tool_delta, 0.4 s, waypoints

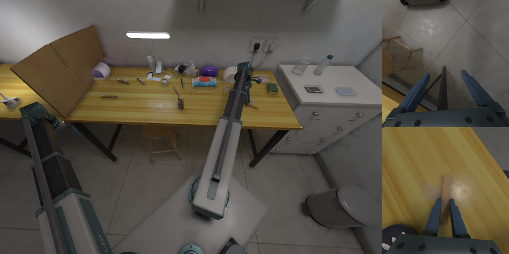R 389 671 711, 32 91 -26, -62 0 -79, 19. L -688 692 425, 0 100 0, -74 0 -67, 80. Camera 1426, 0 80 60, 100 0 0

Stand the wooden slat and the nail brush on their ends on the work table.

R503500493500499502490 L500500493
